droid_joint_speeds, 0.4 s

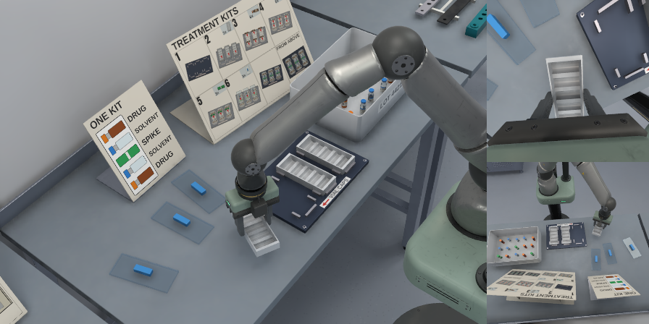R joints -32 34 14 100 -10 48 76, 430 359 76, 0 0 -100, -43 -90 0, 57. Torso joints 525. Camera -238 1083 1312, 48 -50 -72, -77 -64 -6

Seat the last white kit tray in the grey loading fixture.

[0.69, -0.21, 0.21, 0.46, -0.12, -0.22, -1.32, 0.54, 0.000]
